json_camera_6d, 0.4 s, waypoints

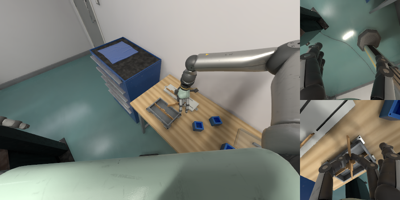R 210 20 719, -1 65 76, 17 75 -64, 0, tips 0 -8 143, 23 77 145, 0 7 145, -23 81 144. L -486 87 318, 0 57 82, 100 -6 4, 126, tips 0 76 145, 23 -74 147, 0 -74 147, -23 -74 147. Base. Camera 719, 0 -56 -83
{"right": {"position": [0.210, 0.020, 0.719], "rotation": [0.985, -0.126, 0.117, 0.172, 0.749, -0.640], "gripper": 0.000, "thumb": [0.000, -0.008, 0.143], "index": [0.023, 0.077, 0.145], "middle": [0.000, 0.007, 0.145], "ring": [-0.023, 0.081, 0.144]}, "left": {"position": [-0.486, 0.087, 0.318], "rotation": [-0.070, -0.823, 0.564, 0.998, -0.058, 0.039], "gripper": 0.126, "thumb": [0.000, 0.076, 0.145], "index": [0.023, -0.074, 0.147], "middle": [0.000, -0.074, 0.147], "ring": [-0.023, -0.074, 0.147]}, "base": [0.000, 0.000, 0.000]}

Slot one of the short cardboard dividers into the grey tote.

{"right": {"position": [0.156, 0.045, 0.711], "rotation": [0.808, -0.455, 0.375, 0.589, 0.598, -0.543], "gripper": 0.000, "thumb": [0.000, 0.020, 0.124], "index": [0.023, 0.077, 0.145], "middle": [0.000, -0.035, 0.112], "ring": [-0.023, 0.079, 0.144]}, "left": {"position": [-0.487, 0.087, 0.318], "rotation": [-0.070, -0.823, 0.563, 0.998, -0.058, 0.039], "gripper": 0.126, "thumb": [0.000, 0.076, 0.145], "index": [0.023, -0.074, 0.147], "middle": [0.000, -0.074, 0.147], "ring": [-0.023, -0.074, 0.147]}, "base": [0.000, 0.000, 0.000]}
